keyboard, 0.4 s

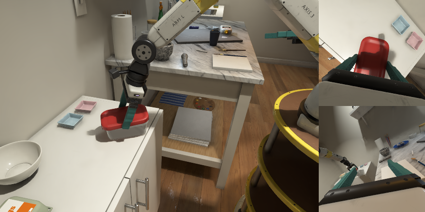R 554 234 1031, -100 7 2, 4 28 96, 110. L -120 436 621, -31 95 1, -27 -10 96, 97. Camera 519, 1 53 85, 100 -2 0

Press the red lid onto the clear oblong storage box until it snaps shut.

L> d7 f4 w2 j1 x12
